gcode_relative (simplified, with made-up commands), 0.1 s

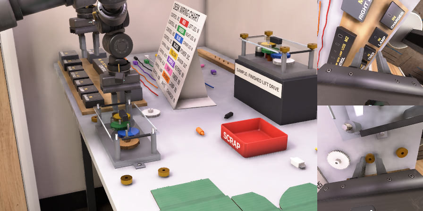R 481 -42 817, 0 0 -100, -100 -3 0, 25. L 434 192 954, 0 0 -100, -94 -33 0, 35. Base. Camera 251 -1207 1272, 27 90 -35, 95 -30 -3

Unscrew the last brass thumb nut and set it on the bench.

T1 G91 G1 X-0.3 Y-0.8 Z0.0 A0.0 B0.0 C0.0 S36.1
